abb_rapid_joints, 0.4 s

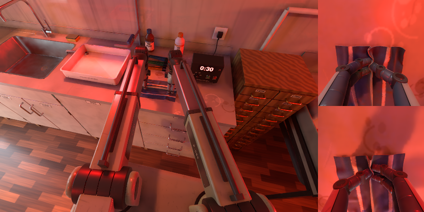R joints -22 89 229 1 -91 -159, 645 71 914, -3 0 -100, -100 -1 3, 0, tips 0 -7 142, 12 8 144, -12 8 144. L joints 7 90 182 0 -91 171, 642 242 915, -2 0 -100, 100 -4 -2, 0, tips 0 6 143, 12 -7 145, -12 -7 145. Torso joints 655. Camera 30 16 1615, 56 12 -82, 21 -98 0
T_ROB_R: MoveAbsJ [-21.7,89.5,228.9,0.9,-91.1,-158.9], vmax, fine, tool0;
T_ROB_R: g_MoveTo 0.0;
T_ROB_R: Set_thumb [0.0,-7.0,142.2];
T_ROB_R: Set_index [11.5,7.9,144.0];
T_ROB_R: Set_middle [-11.5,7.9,144.3];
T_ROB_L: MoveAbsJ [6.9,89.5,181.8,-0.2,-90.6,170.8], vmax, fine, tool0;
T_ROB_L: g_MoveTo 0.0;
T_ROB_L: Set_thumb [0.0,6.2,143.1];
T_ROB_L: Set_index [11.5,-7.0,144.9];
T_ROB_L: Set_middle [-11.5,-7.4,144.8];
Set_torso [655.0];

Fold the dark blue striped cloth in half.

T_ROB_R: MoveAbsJ [-21.9,90.7,228.8,0.4,-92.4,-159.1], vmax, fine, tool0;
T_ROB_R: Set_thumb [0.0,-6.6,142.1];
T_ROB_R: Set_index [11.5,7.6,144.1];
T_ROB_R: Set_middle [-11.5,8.1,144.4];
T_ROB_L: MoveAbsJ [6.8,90.8,182.6,-0.1,-92.0,171.4], vmax, fine, tool0;
T_ROB_L: Set_thumb [0.0,3.5,142.1];
T_ROB_L: Set_index [11.5,-5.5,144.6];
T_ROB_L: Set_middle [-11.5,-5.8,144.6];
